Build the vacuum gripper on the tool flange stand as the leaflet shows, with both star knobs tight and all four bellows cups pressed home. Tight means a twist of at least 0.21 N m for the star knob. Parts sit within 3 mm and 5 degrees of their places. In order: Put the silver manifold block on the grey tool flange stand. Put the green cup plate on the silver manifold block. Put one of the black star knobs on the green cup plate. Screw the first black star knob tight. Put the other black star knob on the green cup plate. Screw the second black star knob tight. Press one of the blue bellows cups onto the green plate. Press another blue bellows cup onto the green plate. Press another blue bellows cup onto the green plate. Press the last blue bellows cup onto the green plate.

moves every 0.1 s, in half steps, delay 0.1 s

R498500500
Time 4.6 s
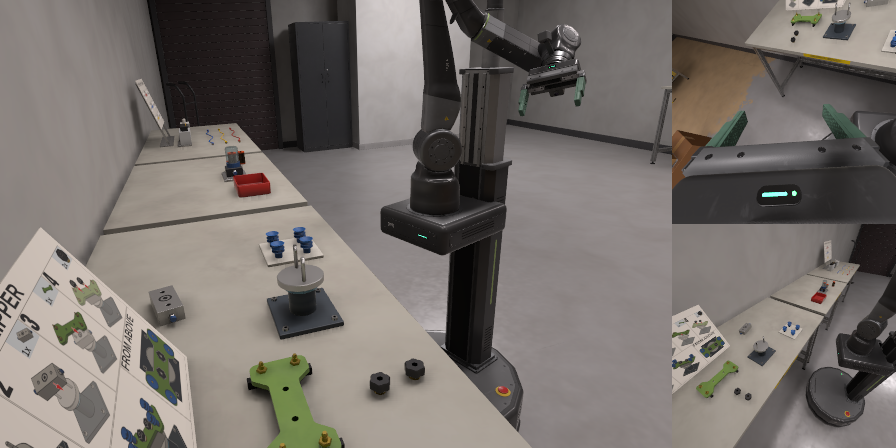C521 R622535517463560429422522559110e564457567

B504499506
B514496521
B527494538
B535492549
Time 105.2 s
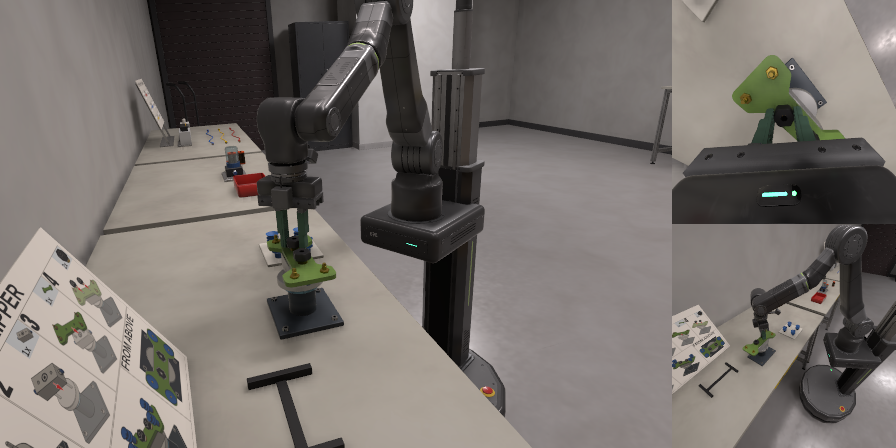C521 R476584444500600500586500450027e526474504

R502500504500610500500
R502500504500610498500
R502500504500608498500
R502500504500608500500
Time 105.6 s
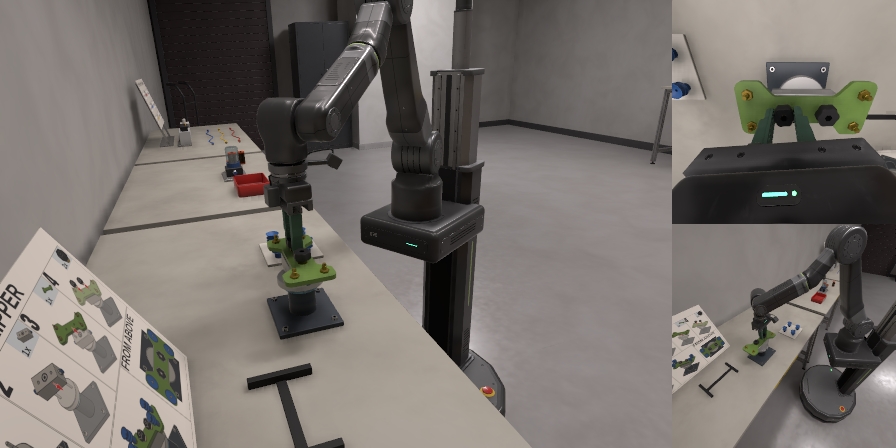C521 R476584444500600500521500402027e526474504

R502500504500610500500
R502500502500610500500
R502500502500610500500
R502500502500610500500
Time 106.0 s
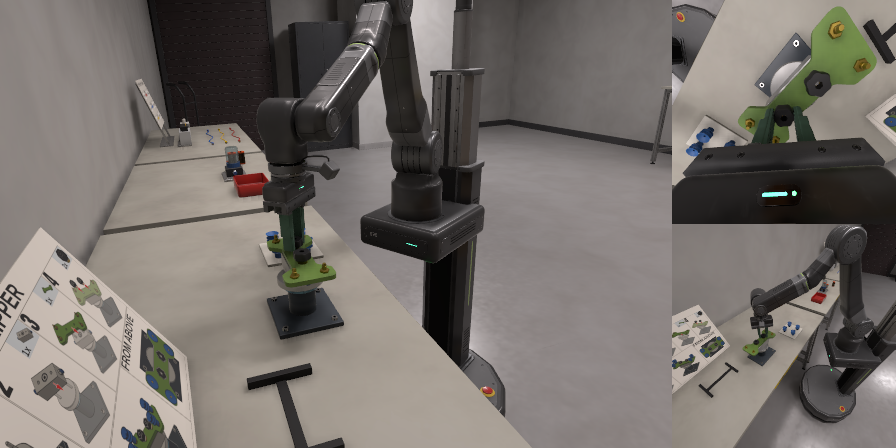C521 R476584444500600500441500419027e526474504

R502500502500608500500
R502500502500608500500
R502500502500608500500
R502500502500596500500
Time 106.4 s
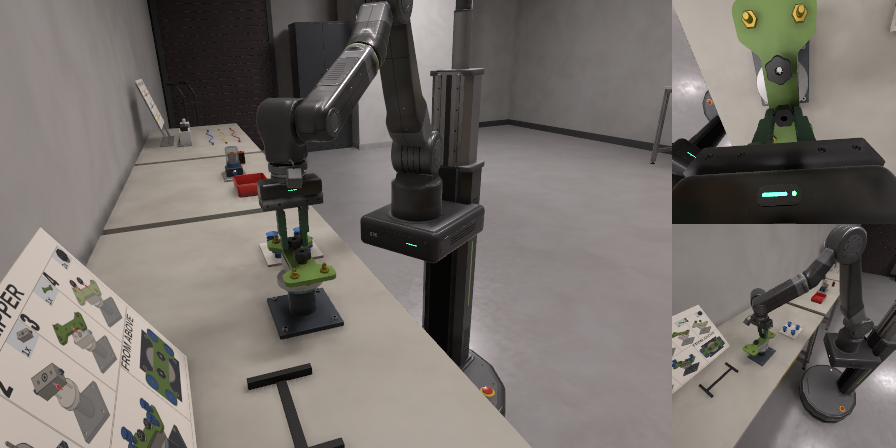C521 R477584444500600500401500489027e526474504

R500500502500578500512
R500500502500546500500
hold
hold
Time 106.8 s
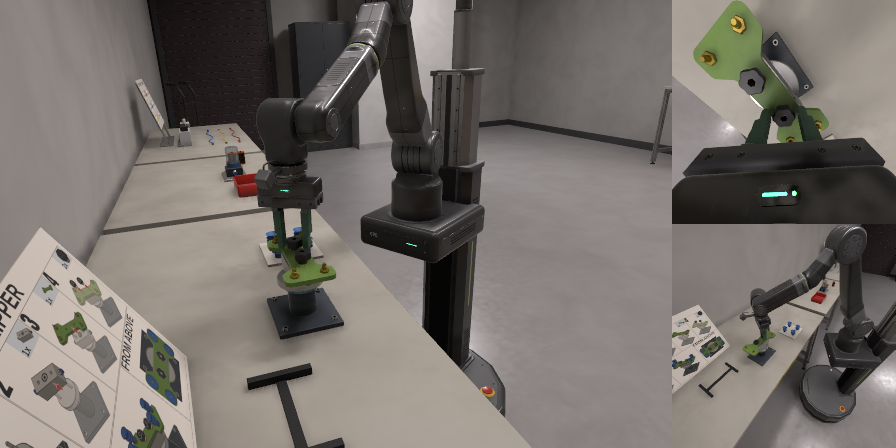C521 R476585444500600500404500526039e526475504

hold
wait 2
R502498502500460500500
R502498502498418500500
R502498502498398500500
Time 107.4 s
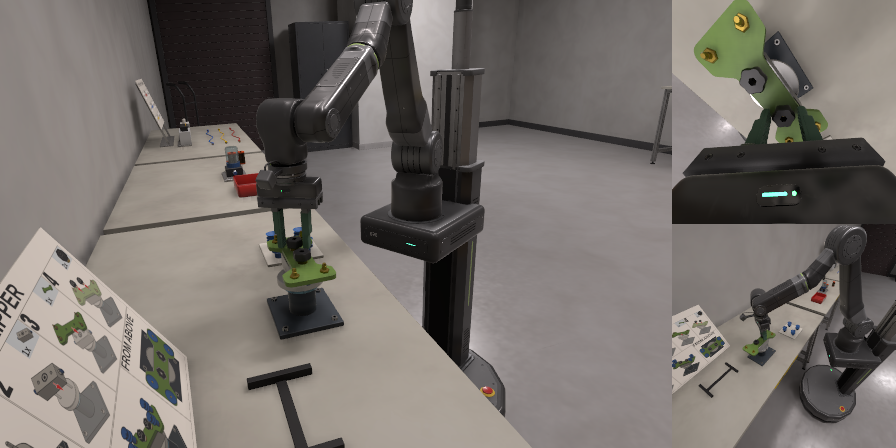C521 R477585444500600500400500505039e526474504

R500498502500394500500
R500498502500392500500
R500500502500392500500
R500498502500392500500
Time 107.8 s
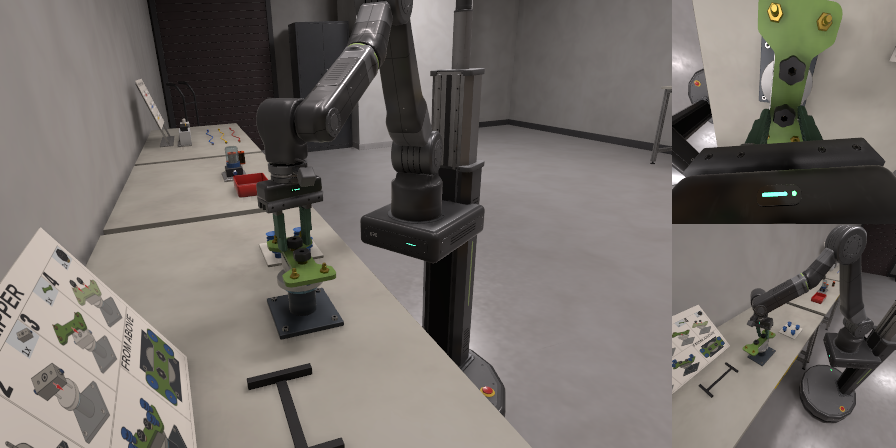C521 R476585444500600500428500431039e526474504

R502498502500392500500
R502498502500392500500
R502500502500392500500
R500500500500392500500
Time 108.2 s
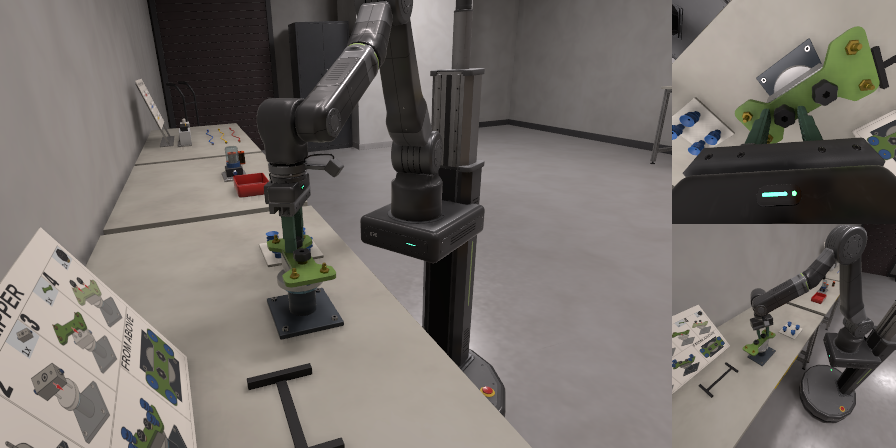C521 R477584444500600500502500400039e526474504

R500498502500392500500
R500498502500392500500
R502498502500392500500
R502498502500392500500
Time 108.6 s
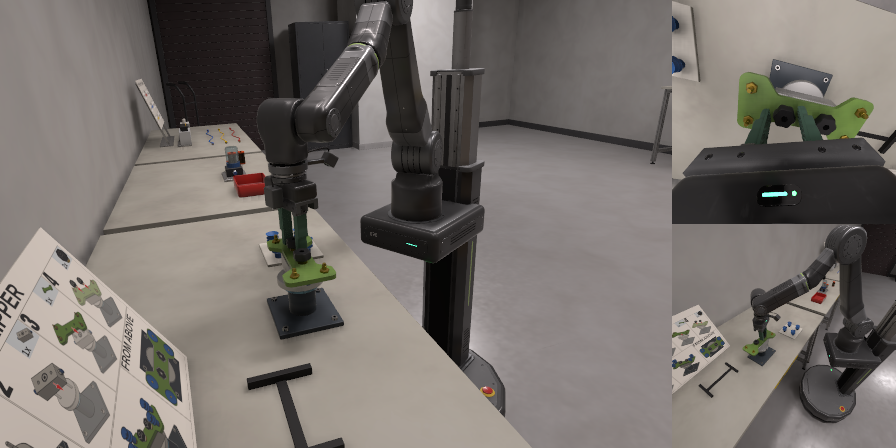C521 R476585444500600500575500434039e526474504

R500498502500392500500
R500498502500392500500
R500500502500392500500
R502500502500392500500
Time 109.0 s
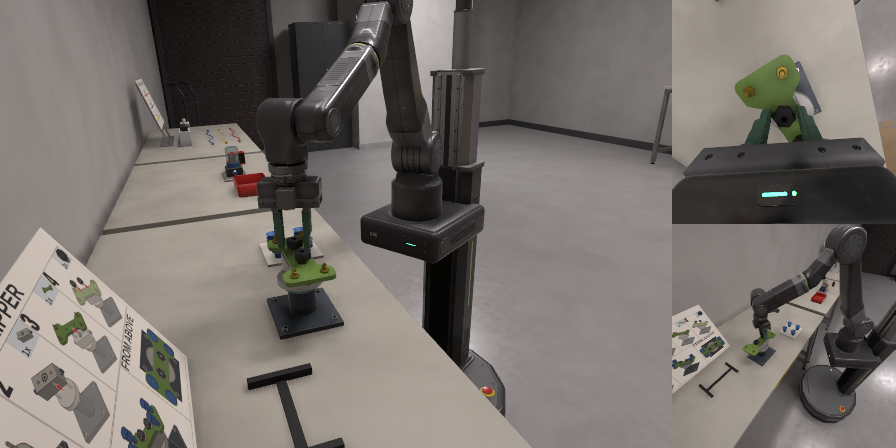C521 R476584444500600500599500511039e526474504

R502498502500392500500
R500498502500392500500
R500498502500392500500
R500498502500392500500
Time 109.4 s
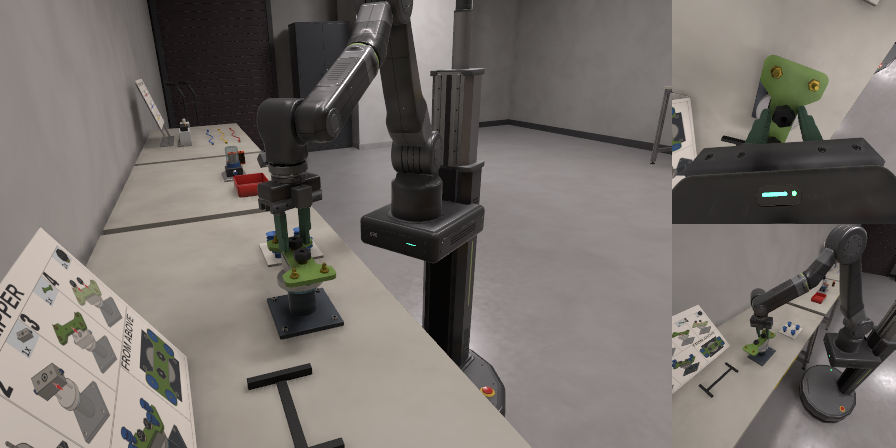C521 R476585444500600500559500581039e526474504

R502498502500394500500
R502498502498406500500
R500500502498422500475
R500500502500454500500
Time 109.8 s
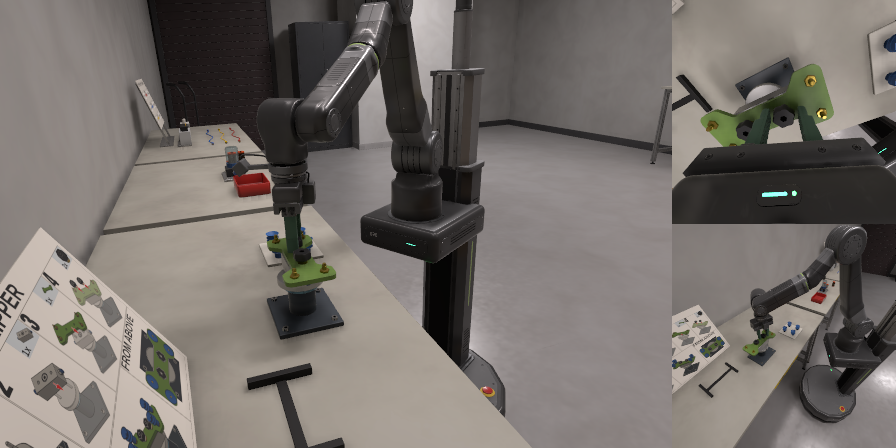C521 R477584444500600500488500599039e526474504

hold
R502498502500498500500
hold
hold
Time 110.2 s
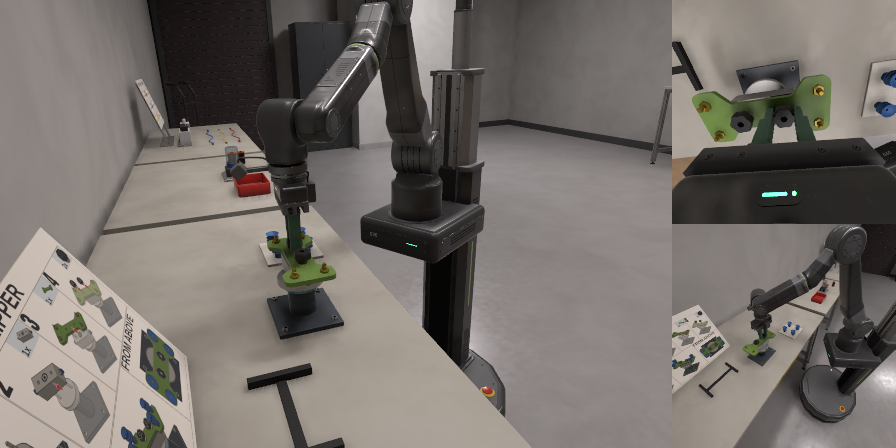C521 R477585444500600500474500597027e526474504

R502498502500506500500
R502498502500538500500
R502498502500572500500
R502498502500594500500
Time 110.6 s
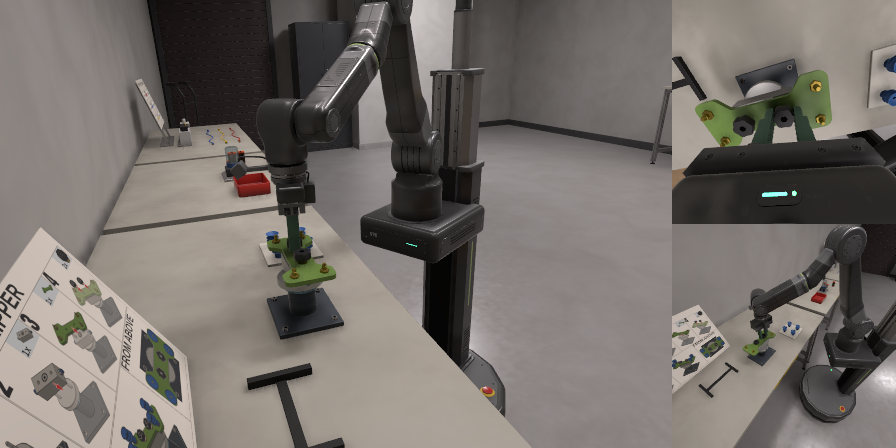C521 R477585444500600500503500600027e526474504

R500498502500604500500
R500498502500608500500
R500498502500608500500
R502498502500608500500
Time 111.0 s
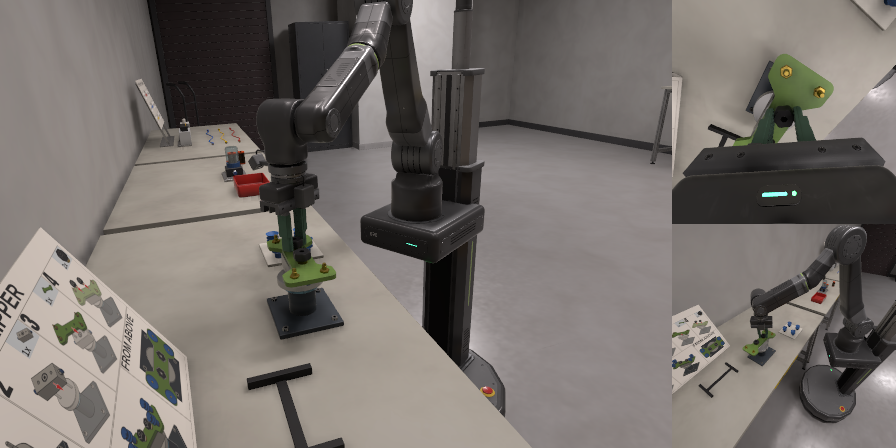C521 R477585444500600500574500567027e526474504

R502498502500608500500
R502498502500608500500
R500498502500610500500
R500498502500610500500
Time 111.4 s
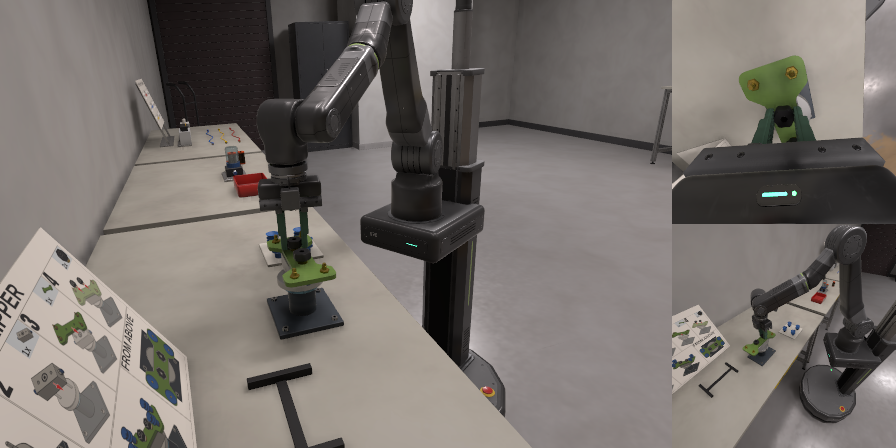C521 R477585444500600500599500490027e526474504

R500498502500608500500
R500498502500608500500
R500498502500608500500
R500498502500608500500
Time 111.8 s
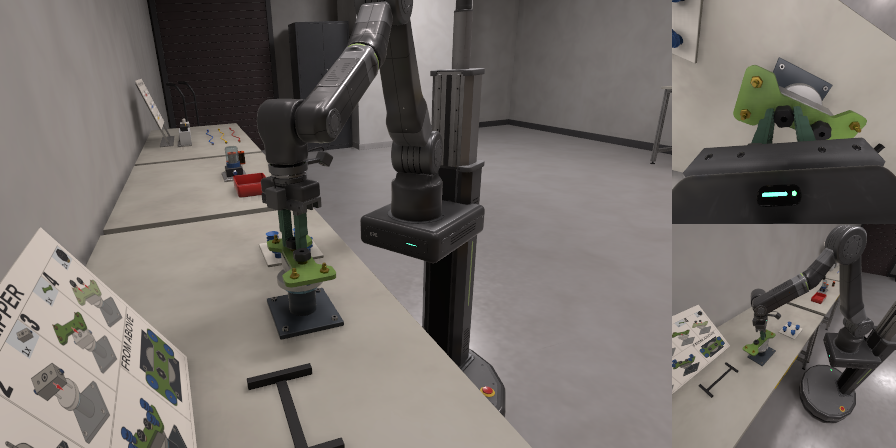C521 R477585444500600500560500420027e526474504

R500498502500608500500
R500498502500604500500
R500498502500598500500
R500498502500586500500
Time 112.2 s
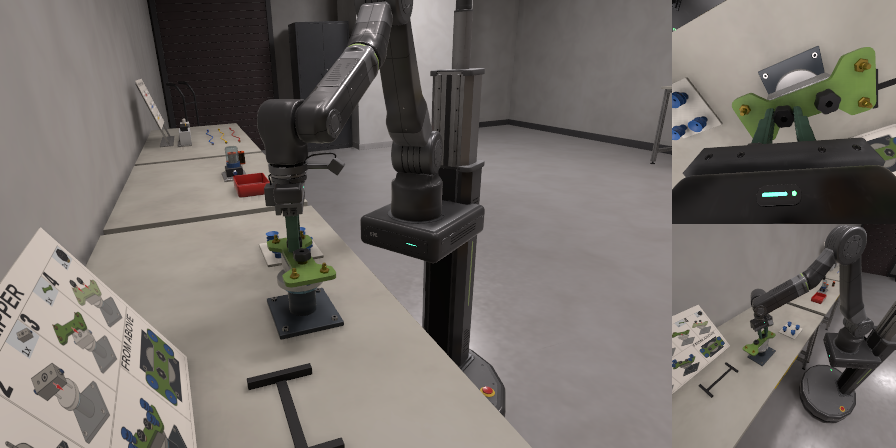C521 R477585444500600500485500401027e526475504

R500498502500574500500
R500498502500562500500
R500498502500552500500
R500498502500542500500
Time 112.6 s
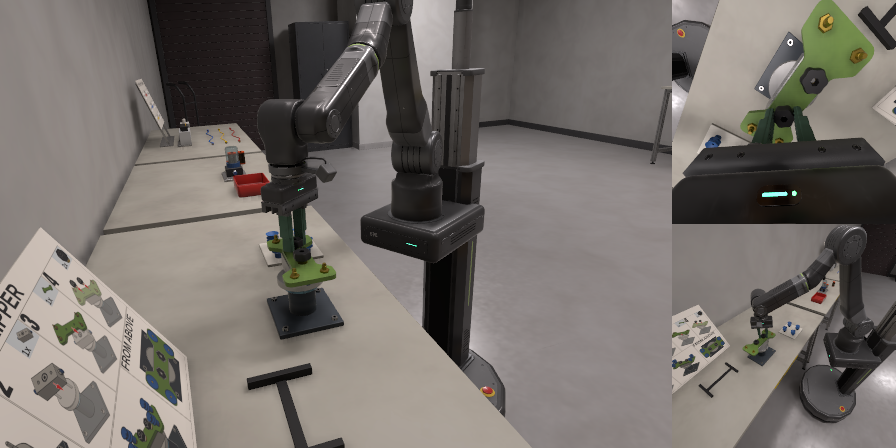C521 R477585444500600500441500419027e526475504

R500498502500532500500
R500498502500518500500
hold
R500498502500504500500
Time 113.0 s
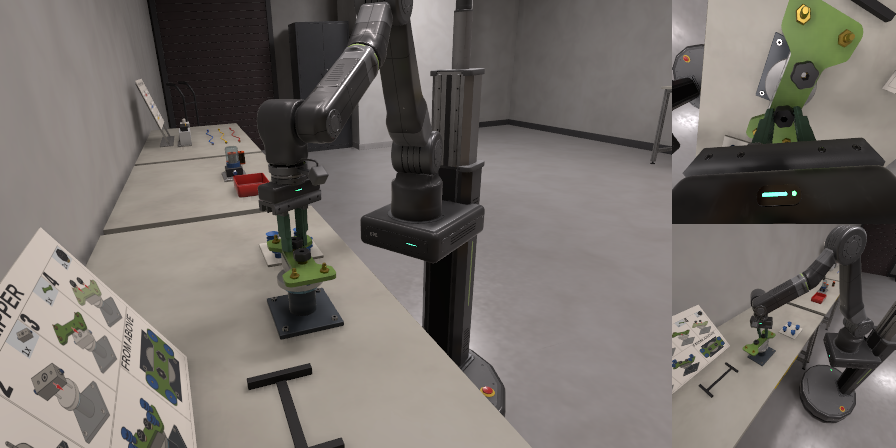C521 R477585444500600500431500428027e526475504

hold
R500498502500504500515
hold
hold
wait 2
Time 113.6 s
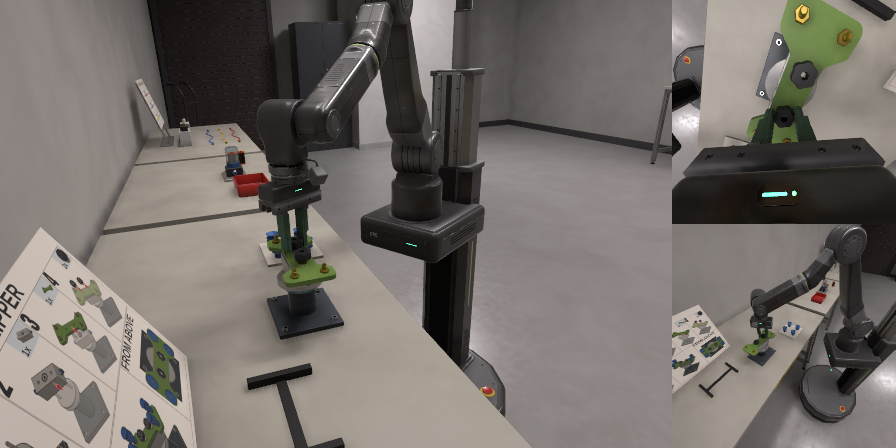C521 R476585444500600500430500429042e526475504

hold
hold
hold
R502486502
R502474508
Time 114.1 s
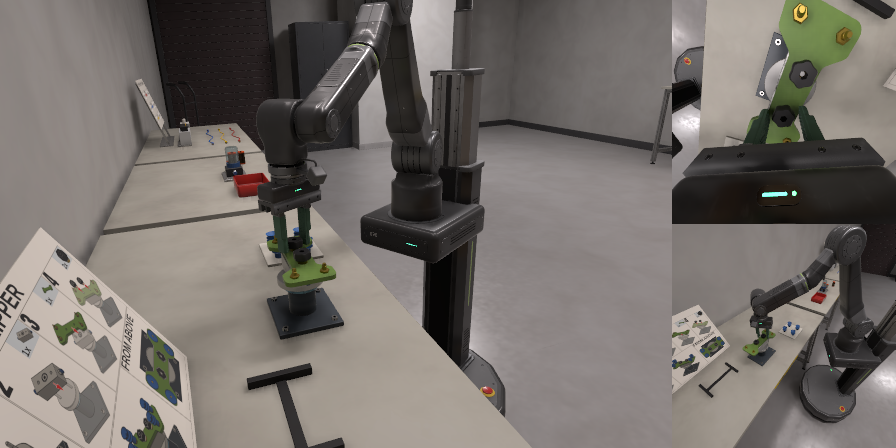C521 R476584444500600500429500429042e526474504

R500468530496506498500
R499472558492516494500
R498482582487532489500
R497494596481546485508
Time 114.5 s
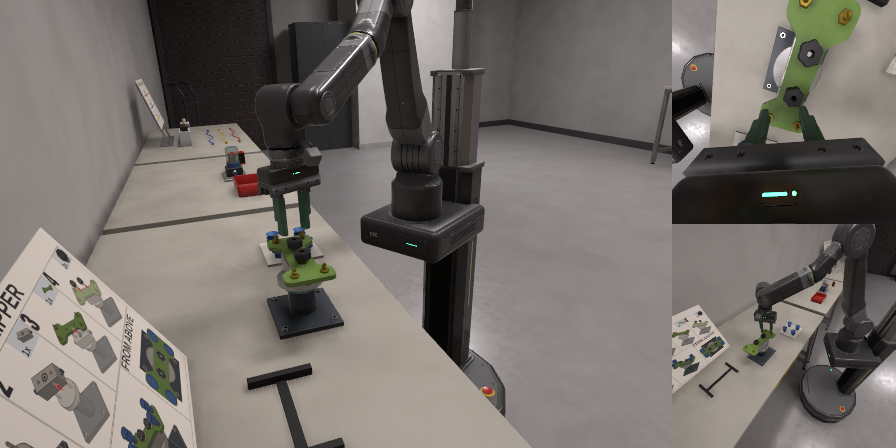C521 R476579455504600494420500439042e527468515

R497502600475552485500
R497508598473552487500
R495510598472554490500
R493512598472554492500
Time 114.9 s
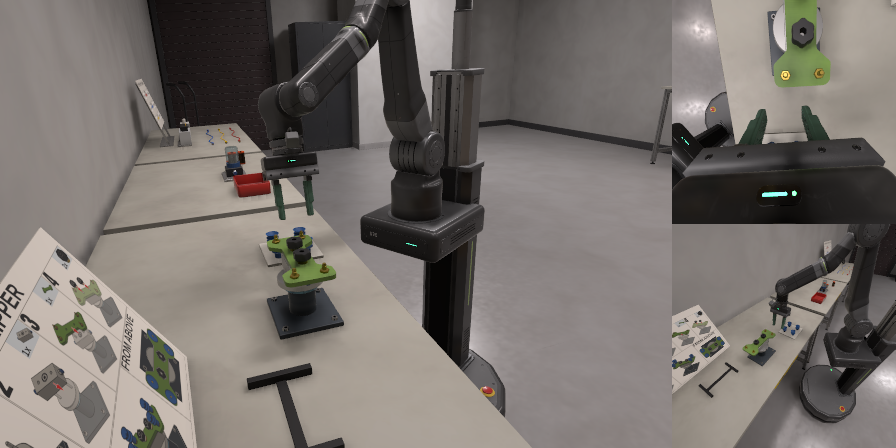C521 R475580477507595471403500476050e529462532

R491514598472552496500
R489516598472552500500
R489520598472554502500
R489524596472554504500
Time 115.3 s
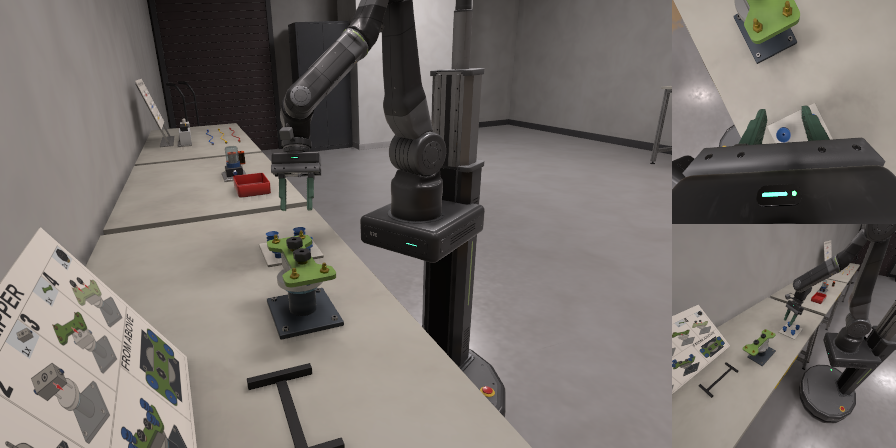C521 R472584499491586450402500517050e533459545

R487530593473552509500
R487538589477548511500
R490548574483538509500
R491554554490524505500
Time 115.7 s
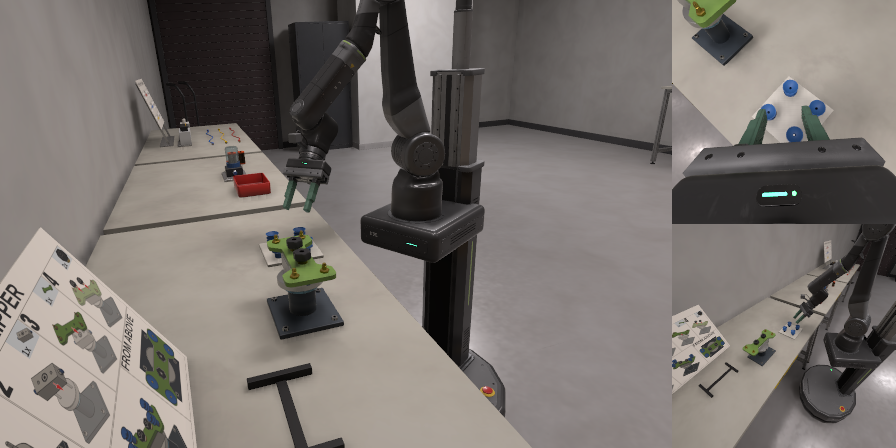C521 R470592518466575443414500551050e525461552

R494546528494510504500
R498532508498502502500
R502516498
hold
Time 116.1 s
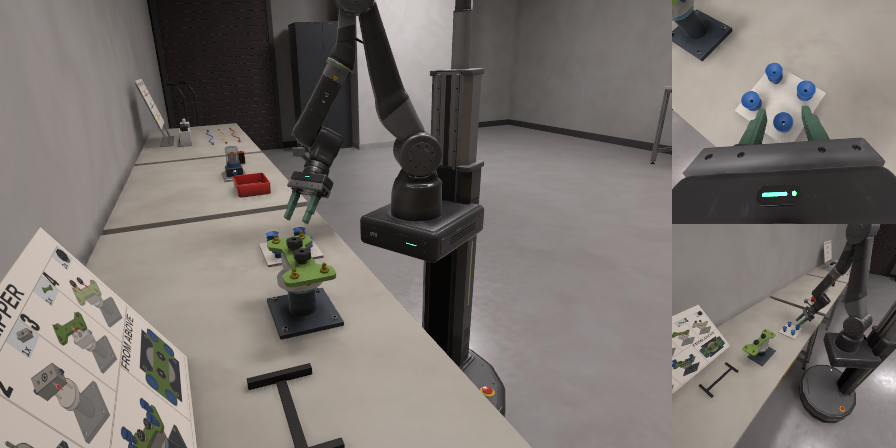C521 R469600522463573443416500555050e512465555

hold
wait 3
R502500498
R502500496
hold
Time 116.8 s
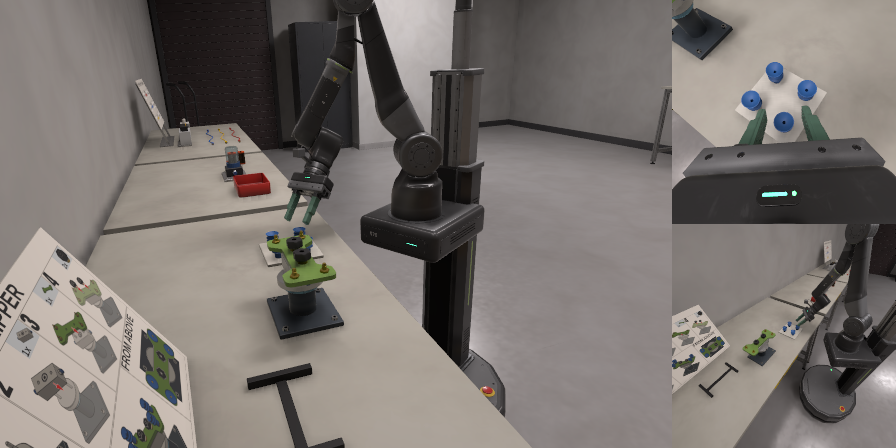C521 R469600521463573443416500555050e512465555

hold
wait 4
R502512498
R500526498
R500538498
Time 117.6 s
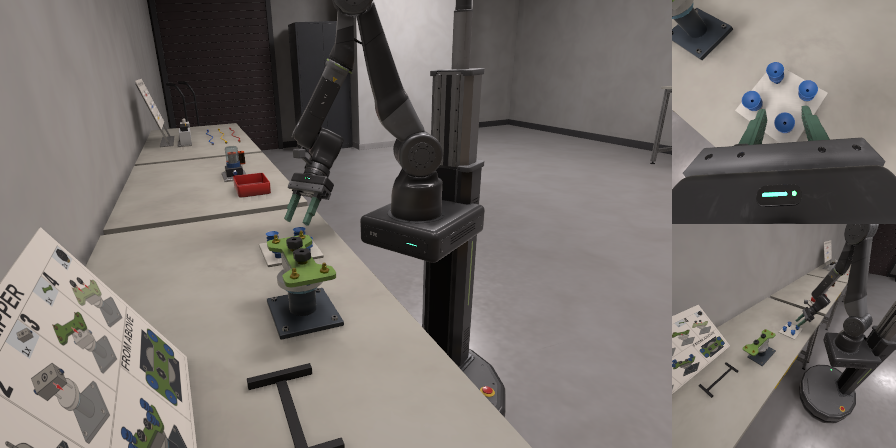C521 R469602521463573443416500555050e507467555

R500542498
R502534498502500500500
R502524500502500500460
R504512500500500500460
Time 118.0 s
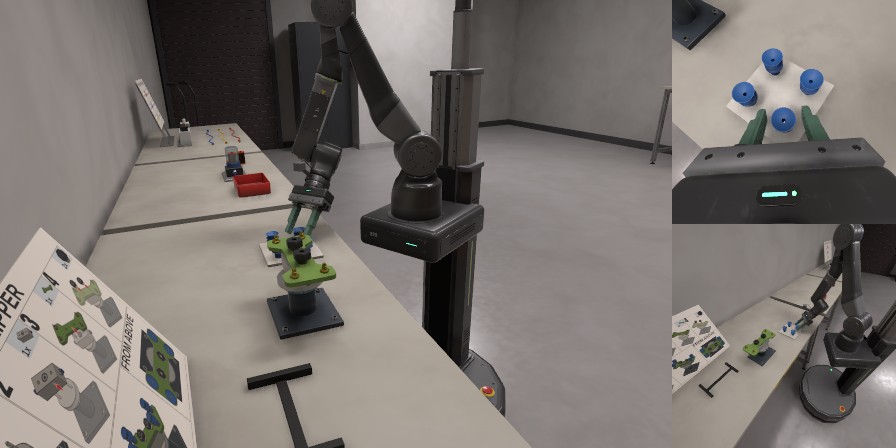C521 R469610521463574443416500555050e496473556

R502502500500502500460
R502498498500502500460
R502498498500500500490
R502500500500500500490
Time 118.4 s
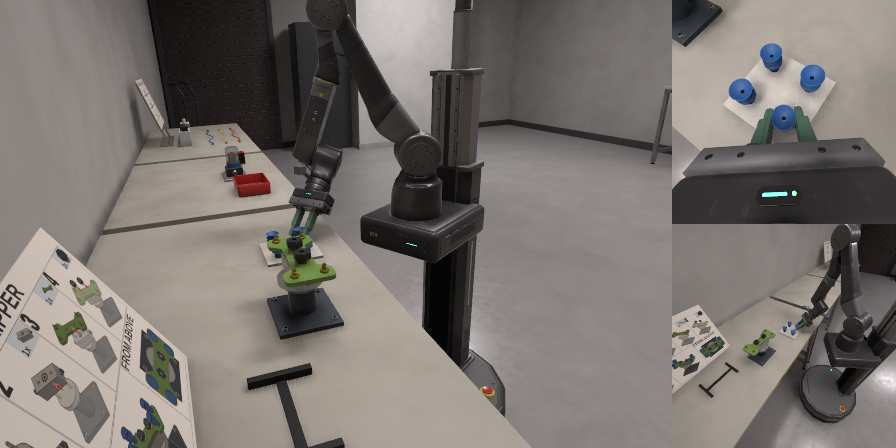C521 R469611521463574444417500555025e496473556

R502500500500500500490
R502500500500500500490
R502498500500500500490
R502498500500500500490
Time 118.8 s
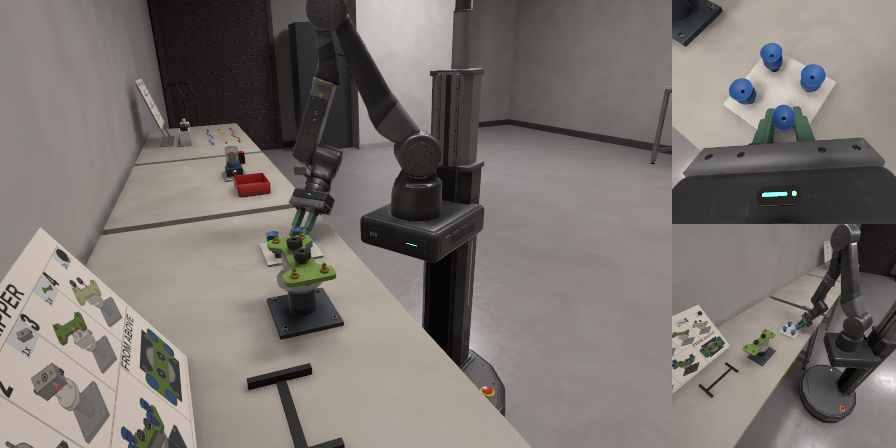C521 R469611521463574444417500555027e496473556

R502498498500500502490
R500500498500500502490
R502500500500500500490
hold
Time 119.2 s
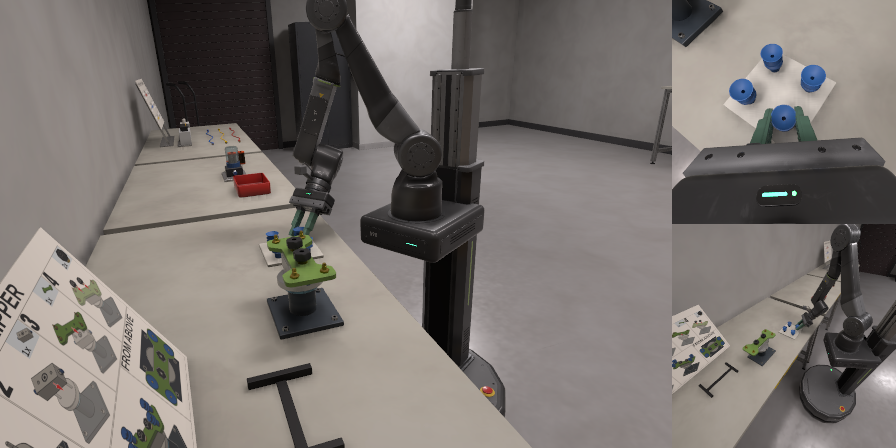C521 R469611521462573443417500555030e495474557

hold
hold
R500486498
R500470498
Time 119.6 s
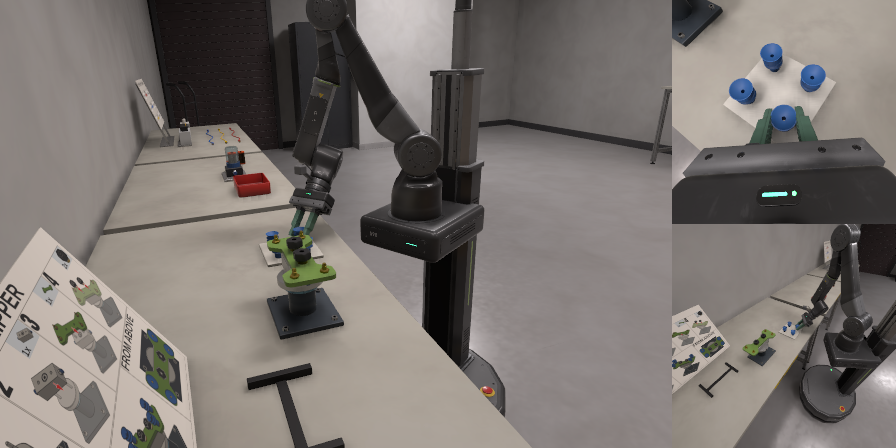C521 R469610521463573443417500555030e497472556

R504444492500498500500
R505422484500496500500
R508410466500494500500
R509410448500492500500
